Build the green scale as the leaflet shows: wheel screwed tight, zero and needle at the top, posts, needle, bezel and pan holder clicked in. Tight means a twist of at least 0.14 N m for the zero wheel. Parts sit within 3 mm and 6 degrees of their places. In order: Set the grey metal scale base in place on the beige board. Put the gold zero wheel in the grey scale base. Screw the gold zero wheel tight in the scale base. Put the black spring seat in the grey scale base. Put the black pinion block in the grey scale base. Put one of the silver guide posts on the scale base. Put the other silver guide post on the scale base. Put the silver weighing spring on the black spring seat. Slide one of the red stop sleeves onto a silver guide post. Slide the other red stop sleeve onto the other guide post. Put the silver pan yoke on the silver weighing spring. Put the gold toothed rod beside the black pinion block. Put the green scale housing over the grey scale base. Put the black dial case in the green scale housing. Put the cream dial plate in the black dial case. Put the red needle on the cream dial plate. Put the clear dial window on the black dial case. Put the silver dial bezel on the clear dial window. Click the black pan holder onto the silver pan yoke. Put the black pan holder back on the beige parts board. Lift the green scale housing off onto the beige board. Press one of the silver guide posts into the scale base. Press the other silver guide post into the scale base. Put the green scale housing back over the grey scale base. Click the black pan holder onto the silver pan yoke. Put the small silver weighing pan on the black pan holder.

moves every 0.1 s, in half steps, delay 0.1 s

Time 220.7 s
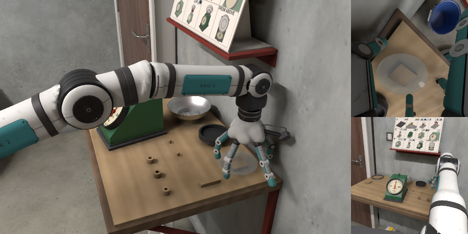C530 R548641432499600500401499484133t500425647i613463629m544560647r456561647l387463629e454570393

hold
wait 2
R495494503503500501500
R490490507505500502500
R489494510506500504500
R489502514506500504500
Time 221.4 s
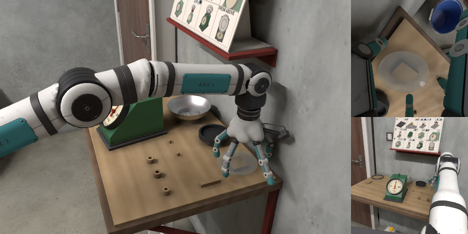C530 R547640434499600502401499484133t500425647i613463629m544560647r456561647l387463629e454569393

R492510515
R493512512
R494512510498500496500
R495510507496500496500
R496506504494500496500
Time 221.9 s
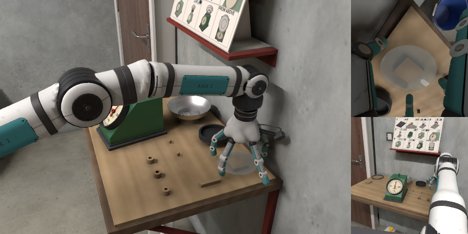C530 R545643438498600504401499484133t500425647i613463629m544560647r456561647l387463629e453569395

R496506502495500498500
hold
hold
hold
R499496498499500498500t500505500m498498500r501498500
R496496497m498497500r502497500
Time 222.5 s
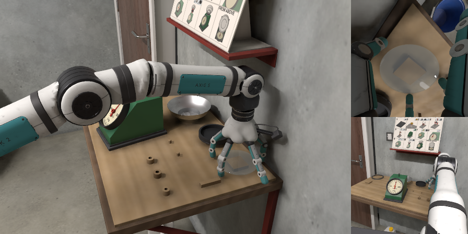C530 R545644438500600500401500484133t500425647i613463629m544560647r456561647l387463629e453570396

R496496497m498497500
Rt500499500m500499500r500501500
Rt500503500i499500501m498497500r502498500l502501502
Rt500498500i499500500m500499500r500499500l501500500
Rt500499500r500499500l500500499
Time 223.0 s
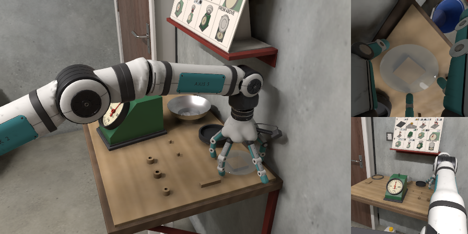C530 R545644438500600500401500484125t500430647i613463629m541557647r458558647l388464630e452569396

Rt500504500i499500500m497496500r503496500l501500501
Rt500501500i503499497m499499500r501499500l498500499
Rt500504500i504499496m497497500r502497500l499500500
Rt500503500m497497500r503497500
hold
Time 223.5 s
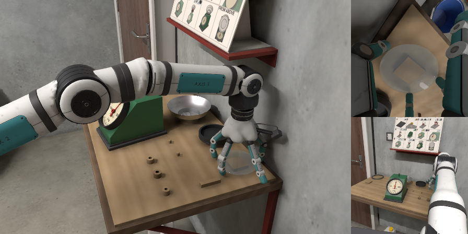C530 R545644438500600500401500484119t500432647i609464633m539554647r460555647l387463629e452569396

Rt500502500m497496500r503497500
Rt500498500m501500500r502496500
Rt500499500m500499500r499500500
Rt500504500i503499497m498497500r502498500l501500501
Rt500510500i501500500m495493500r504494500l504501503
Rt500513500i497501503m493491500r506491500l507502506
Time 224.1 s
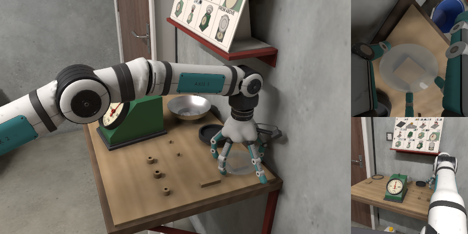C530 R545644438500600500401500484114t500434647i609465633m538552647r462553647l388464630e452569396

Rt500511500i495502504
Rt500512499i494502505m492490499r507490499l506502505
Ri494502505m493490499l506502505
Ri494502504l506502505
Rt500513500i497501502r507492500l506502504
